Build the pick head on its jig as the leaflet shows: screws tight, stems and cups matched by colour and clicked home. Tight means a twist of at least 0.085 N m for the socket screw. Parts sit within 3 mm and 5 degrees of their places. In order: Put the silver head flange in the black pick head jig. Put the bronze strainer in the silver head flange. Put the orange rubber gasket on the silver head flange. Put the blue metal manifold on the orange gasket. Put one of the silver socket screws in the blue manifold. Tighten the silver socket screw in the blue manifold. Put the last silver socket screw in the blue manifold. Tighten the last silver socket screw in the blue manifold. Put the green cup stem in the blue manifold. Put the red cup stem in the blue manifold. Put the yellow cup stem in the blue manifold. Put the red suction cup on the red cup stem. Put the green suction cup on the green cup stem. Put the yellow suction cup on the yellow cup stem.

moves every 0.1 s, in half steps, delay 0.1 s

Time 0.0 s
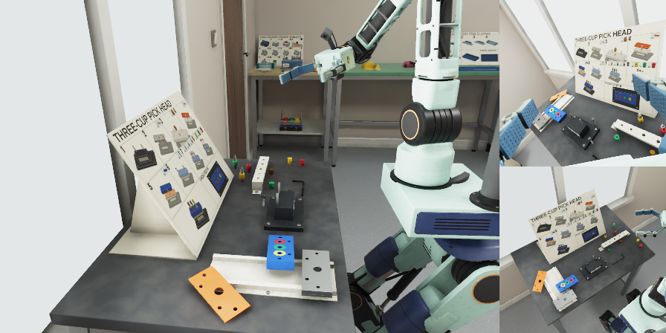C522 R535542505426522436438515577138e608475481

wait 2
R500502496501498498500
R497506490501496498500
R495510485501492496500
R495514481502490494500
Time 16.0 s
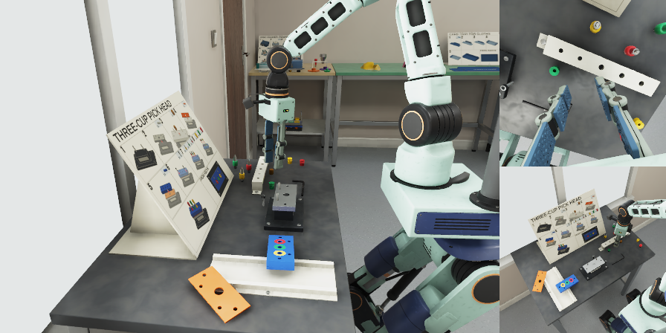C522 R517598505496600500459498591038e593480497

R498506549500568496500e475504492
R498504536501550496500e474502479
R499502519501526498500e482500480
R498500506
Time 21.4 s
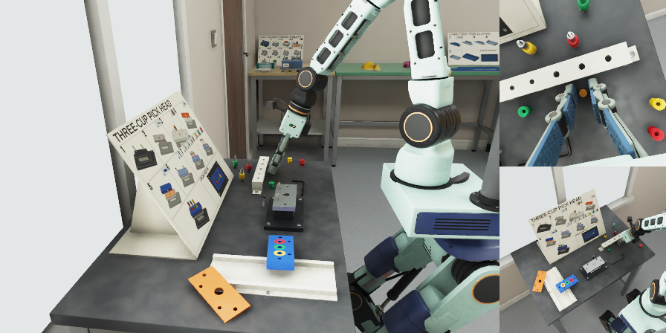C522 R518608515463593507518500598021e596476484

hold
hold
hold
hold
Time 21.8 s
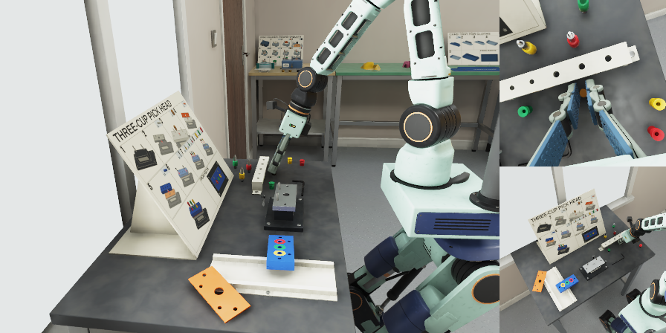C522 R518608515463593507518500598013e596476484

hold
R500494500
R500486500
R500472500
R500460500
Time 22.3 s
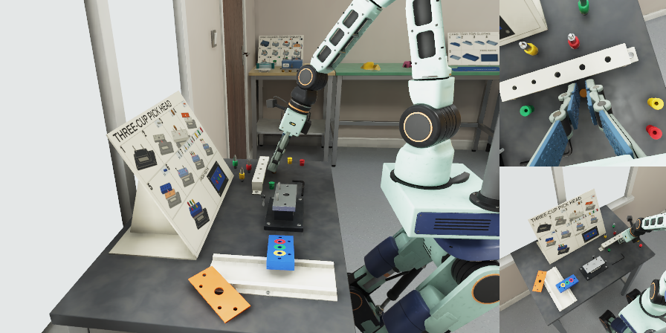C522 R518606515463593507518500598013e596476483

R500460500
R500468500
R500484500
hold
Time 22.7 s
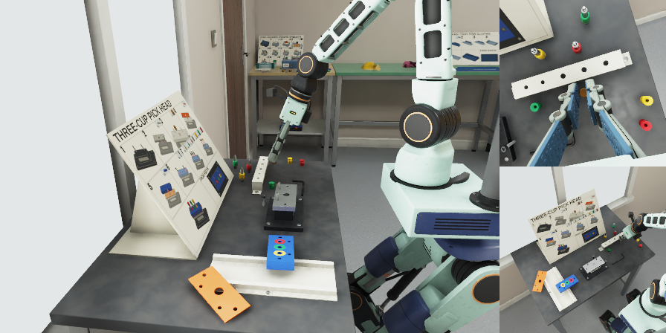C522 R518598515463593507518500598013e601475477

R500500500
hold
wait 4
Re503500508
hold
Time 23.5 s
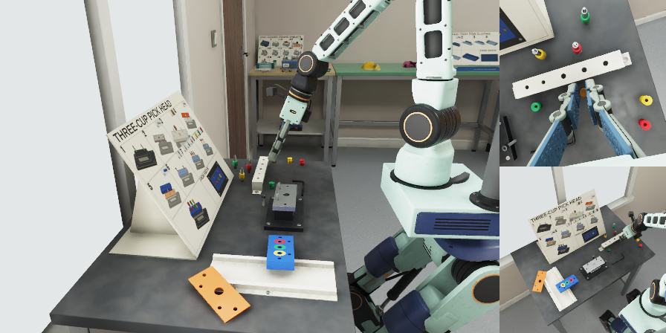C522 R518598515463593507518500598013e601475477

hold
R500502500e505500509
Re506502511
hold
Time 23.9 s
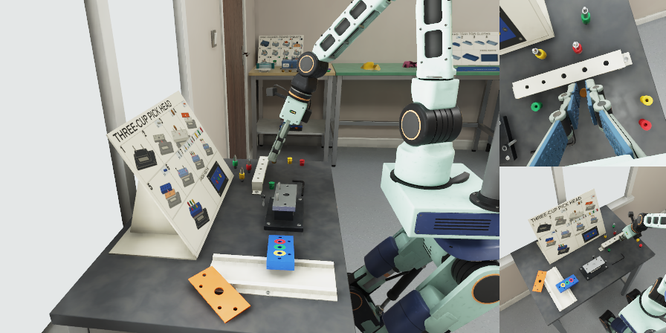C522 R518598515463593507518500598013e602475479

Re504500510
hold
Re507500514
R500490496
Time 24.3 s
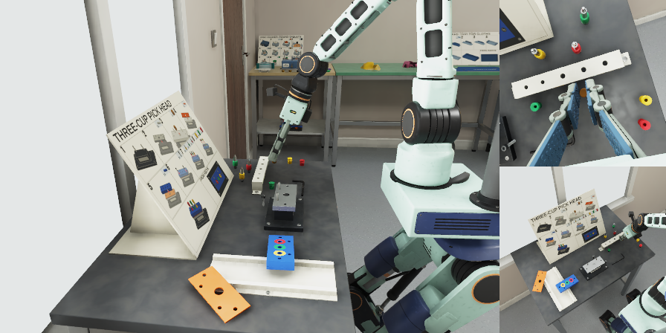C522 R518598515463593507518500598013e603475480

R504474491500498500500
R503466482501494498500e476498393
R500458472501492498500e472506377
R501444449499484497500e480520358
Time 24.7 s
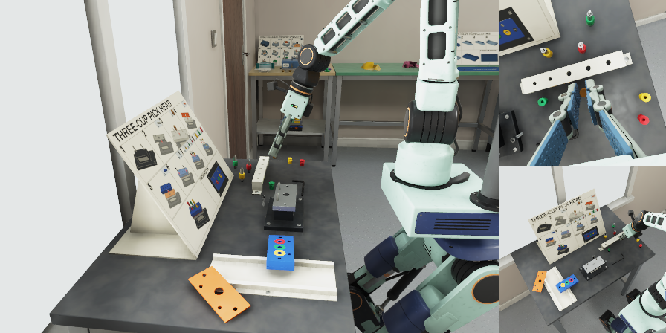C522 R519593512464593506516499599013e602474469

R501434423498476499500e493532351
R503448402498472499500e503540365
R504472394499468497500e510540390
R507492393499466497500e519538415
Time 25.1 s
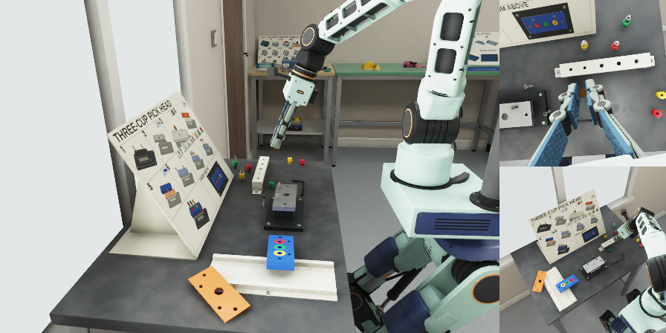C522 R519581495464593500499499600013e599481437

R506500388496466499500e531532435
R508502385496466500500e539530447
R509508387497466501500e544520462
R509526393497466501500e537516472
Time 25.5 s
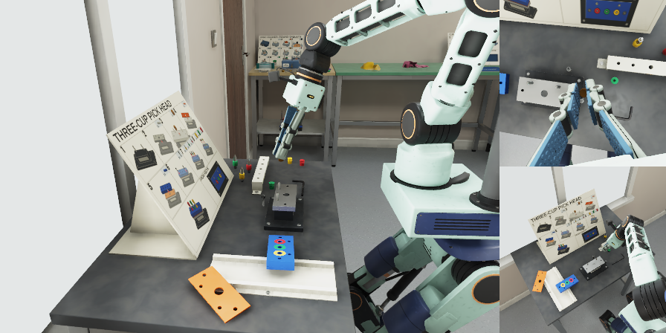C522 R520581471465593491474499596013e605489421

R507542408497472501500e524512484
R505552433497480501500e511502500
R505548455497486501500
R504526480
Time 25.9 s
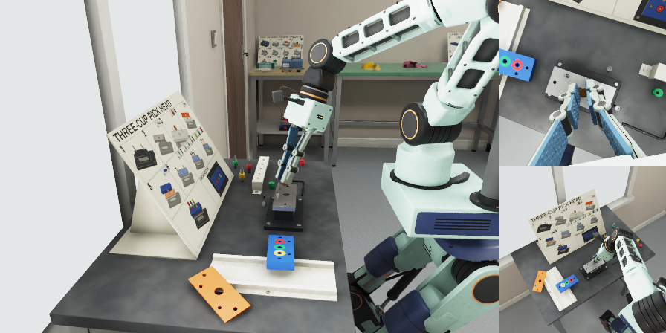C522 R521588454466593485457499590013e611492416

hold
hold
hold
R500504500
R501506503
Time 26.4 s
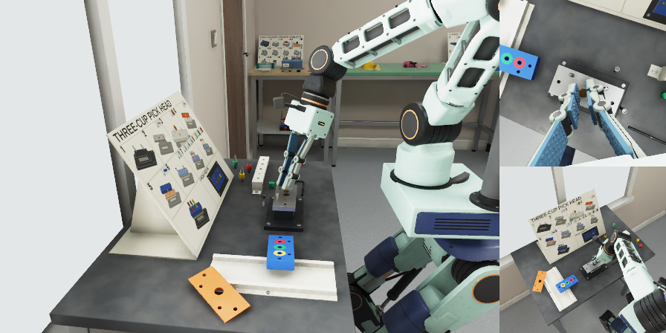C522 R521591451466593483455500589013e611491417

R503508503
R503506503
R501506503
R499508502
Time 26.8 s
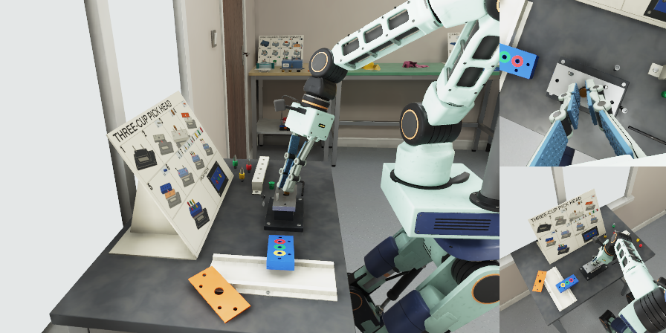C522 R522593452466593483455500589013e611491418

R500512500
R500516500
hold
R502514501
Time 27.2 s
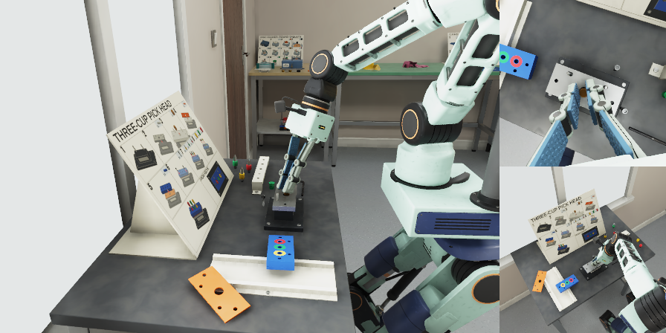C522 R522594452466592483455500589013e610490418

hold
hold
R502498501
R502486501
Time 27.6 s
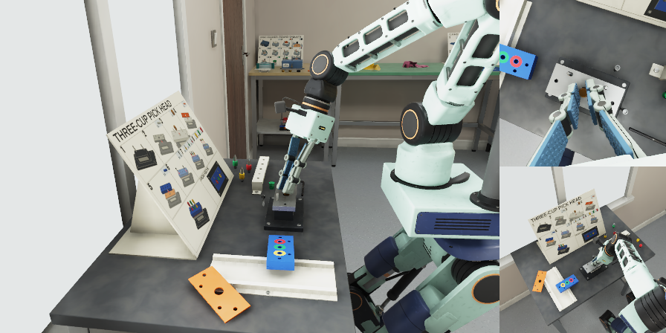C522 R522594452466592483455500589013e610490418

R500484500
hold
hold
hold
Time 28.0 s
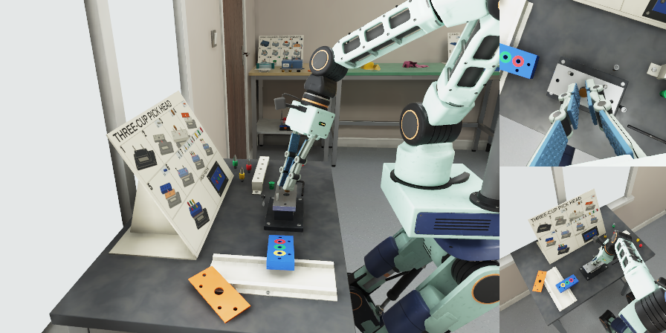C522 R522592452467593483455500589013e611491418

R498502499
R496508499
R496510499
R500512500
hold
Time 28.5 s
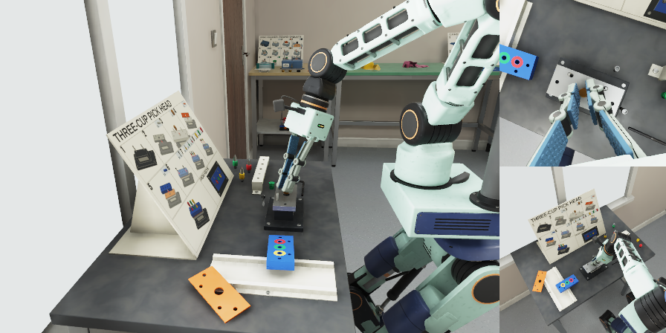C522 R521593452467593483455500589013e610491418

hold
hold
R497506501
R499510502
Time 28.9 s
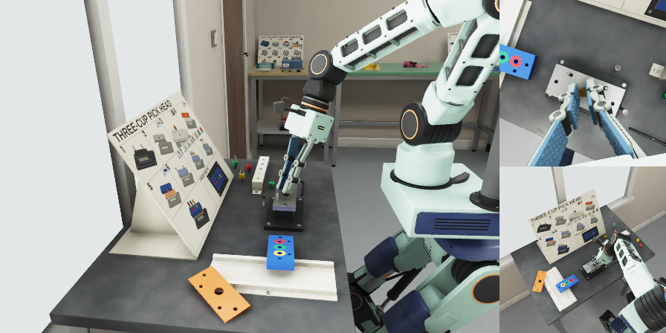C522 R521594452466593483455500589013e610490419

R500512500
Re495504496
hold
hold
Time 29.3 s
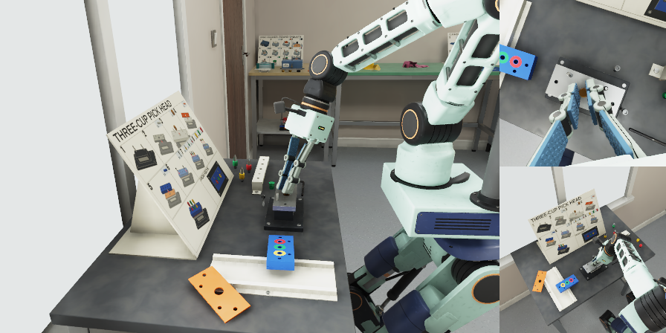C522 R521594452466592483455500589013e610490418

R500496500
R500482500
R498482499
R500492500
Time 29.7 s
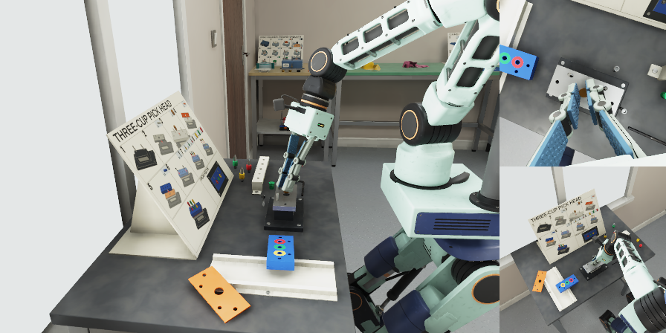C522 R521592452466593483455500589013e611491418

hold
hold
R500504500
R500510500
R500514500
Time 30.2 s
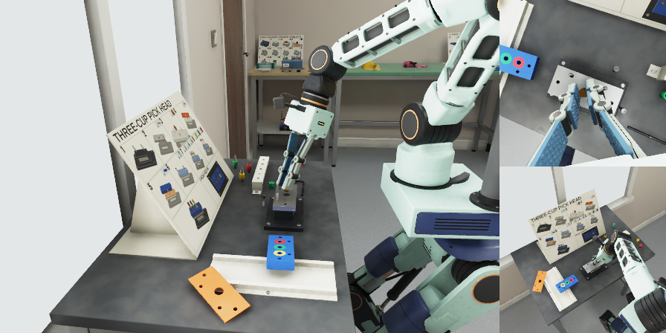C522 R521592452467593483455500589013e611491418

R502512501
R502506501
R500502500
hold
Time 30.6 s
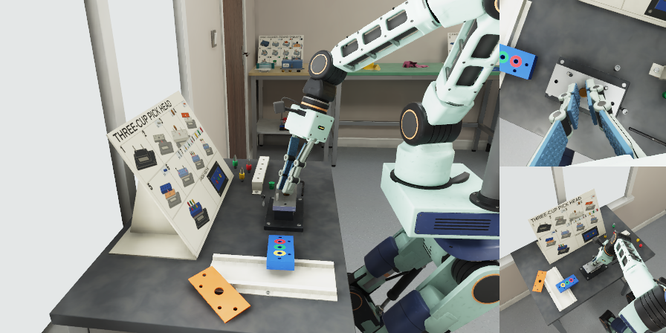C522 R522594452466593483455500589013e610490418

hold
R500508500
R500512500
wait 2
R500496500
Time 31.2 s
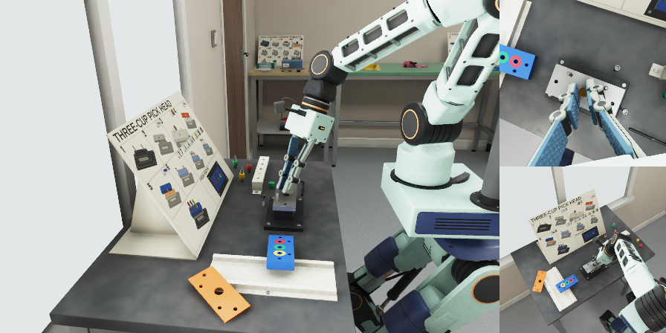C522 R522594452466592483455500589013e610490419

R500484500
R498482499
hold
hold
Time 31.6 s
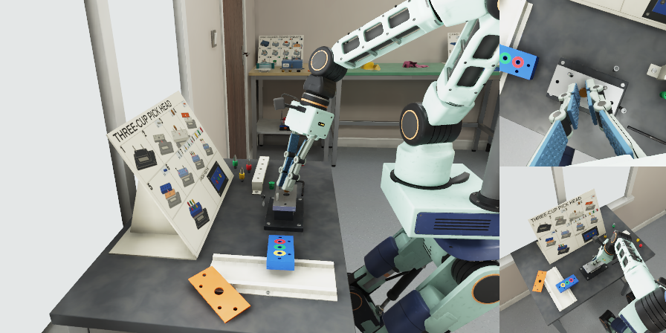C522 R522592452466593483455500589013e611491418

hold
R502504501499500504500e499506491
R503508499497500507500e500508489
R501508498496500509500e501506492
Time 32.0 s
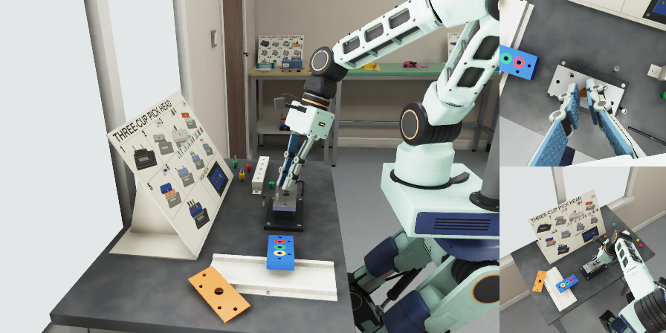C522 R522592452465592482455500589013e611491417

R500506500494500509500e500506494
hold
R500502500499500502500
hold
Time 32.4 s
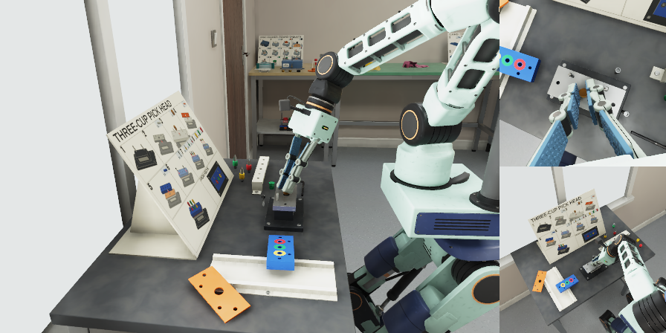C522 R522593452460590480455500589013e611492416

hold
R502502501
R502506501
R500508500
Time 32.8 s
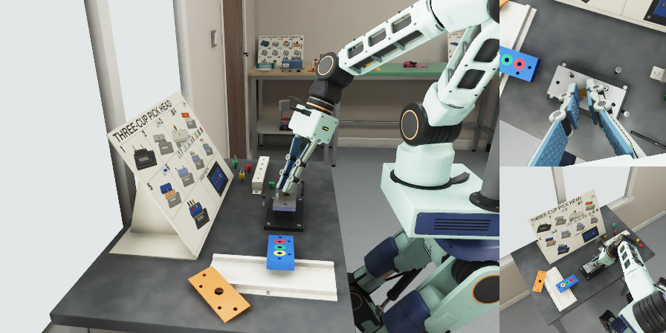C522 R522594452460590480455500589013e611492416

R500510500
hold
hold
hold
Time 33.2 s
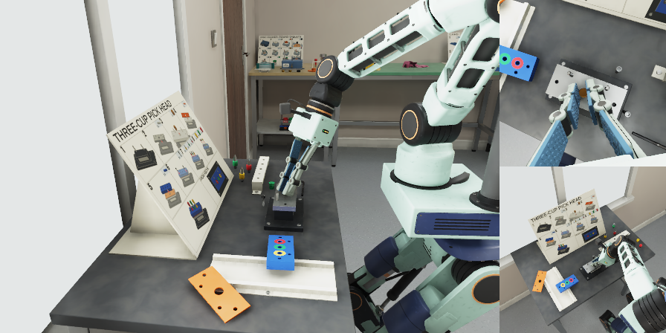C522 R522595452460590480455500589013e611492417

R500500500500500500514
R500500500500500500510
hold
hold
hold
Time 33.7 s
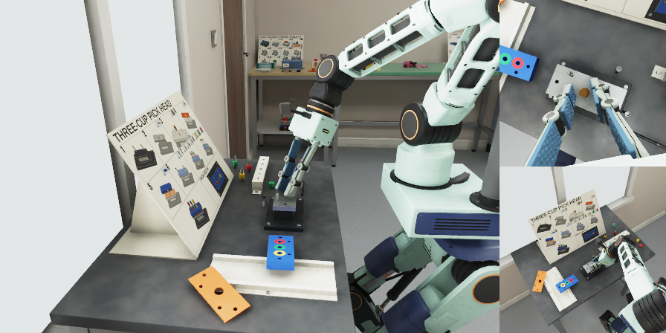C522 R522595452460590480455500589027e611492416

hold
hold
hold
hold
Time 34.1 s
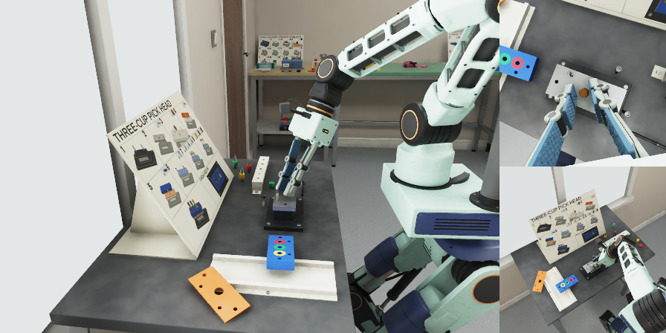C522 R522595452460590480455500589023e611492416

hold
R500474500
R497448497502494501509e523510486
R488452476513472505500e522510487
R477476456525448508520e519504497
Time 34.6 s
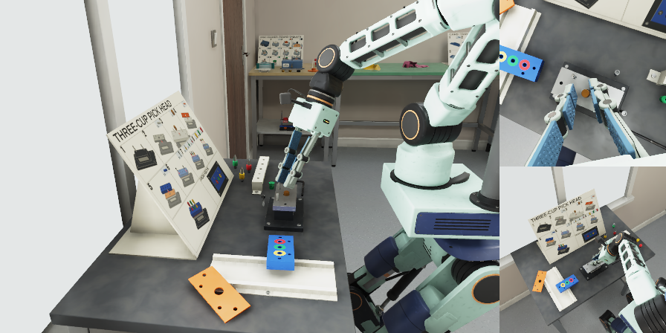C522 R522588451460590480451498587025e613493415

R469496442532434511500e509496506
R466508439534426512514e498492510
R465514436535422510500e489492511
R467514437535422510517e484494508
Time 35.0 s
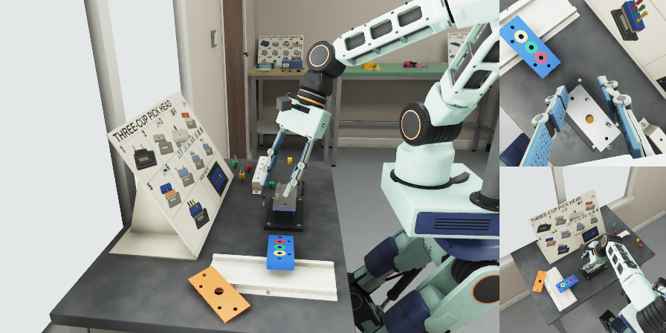C522 R515588438463591483416476548054e615493415

R467512437532422511500e482494508
R468514435532422511516e477496504
R467516437531422508500e472500500
R466514435531420508516e467502497
